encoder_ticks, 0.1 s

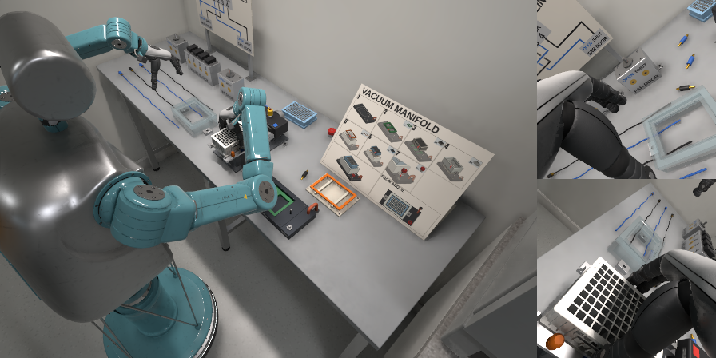R joints 63 13 -42 85 66 -85 -31, 533 -15 903, 0 0 -100, 18 98 0, 84, tips 15 -3 124, 21 100 126, 4 91 126. L joints 88 62 -64 117 62 -83 52, 530 281 1012, 0 0 -100, -100 0 0, 96, tips 15 12 123, 21 -106 124, 4 -106 125. Torso joints 255. Base. Camera -25 -624 1636, 50 40 -77, 62 -79 -1
2765,2195,1569,3015,2794,1078,1701,84,15,-3,124,21,100,126,4,91,126,3047,2754,1316,3379,2758,1103,2635,96,15,12,123,21,-106,124,4,-106,125,255,0,0,2048

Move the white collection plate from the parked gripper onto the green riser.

2765,2195,1569,3015,2793,1078,1701,62,17,38,120,21,72,126,4,84,125,3047,2754,1316,3379,2758,1103,2635,96,15,12,123,21,-106,124,4,-106,125,255,0,0,2048
